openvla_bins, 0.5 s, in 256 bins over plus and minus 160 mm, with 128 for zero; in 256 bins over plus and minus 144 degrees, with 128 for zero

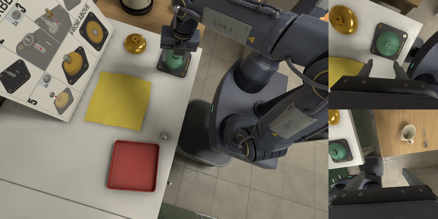R 204 -450 584, -11 29 95, 34 -89 31, 110. L 35 -180 588, -11 29 95, 99 7 10, 60. Base. Camera 598, 11 -29 -95

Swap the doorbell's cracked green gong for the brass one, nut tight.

128 128 128 128 128 128 255 138 100 139 128 128 128 139 128 128 128
